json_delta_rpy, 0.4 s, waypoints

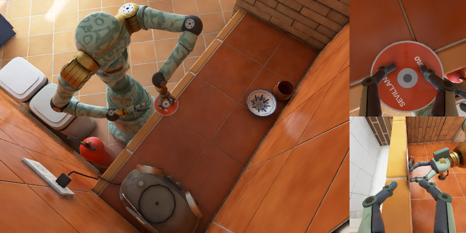R 267 -51 -1, 64 77 0, 0 0 100, 31, tips 0 -21 97, 0 21 97. L 346 6 12, 32 -15 -94, -42 -91 0, 35, tips 0 24 97, 0 -23 96. Camera 648 -318 1093, -21 26 -94, 80 60 -1

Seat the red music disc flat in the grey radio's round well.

{"right": {"position": {"x": -0.1, "y": 0.7, "z": 0.8}, "grip": 0.38, "thumb": {"thumb_x": 0.0, "thumb_y": 0.2, "thumb_z": 0.0}, "index": {"index_x": 0.0, "index_y": 0.3, "index_z": -0.1}}, "left": {"position": {"x": -10.2, "y": 4.9, "z": -6.6}, "rotation": {"roll": 0.4, "pitch": 0.7, "yaw": 0.1}, "grip": 0.50, "thumb": {"thumb_x": 0.0, "thumb_y": 0.8, "thumb_z": -0.1}, "index": {"index_x": 0.0, "index_y": -5.2, "index_z": 2.1}}}
